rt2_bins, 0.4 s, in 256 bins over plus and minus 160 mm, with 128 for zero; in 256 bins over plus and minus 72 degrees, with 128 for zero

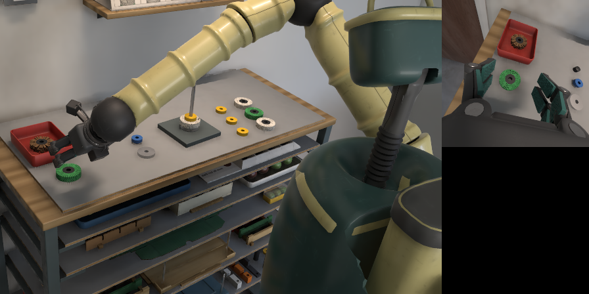R 537 421 91, 69 17 -71, 24 -97 0, 82. Camera -475 658 756, 73 -45 -52, -46 -88 12

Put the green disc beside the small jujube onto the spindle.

0 128 128 120 128 128 128 68
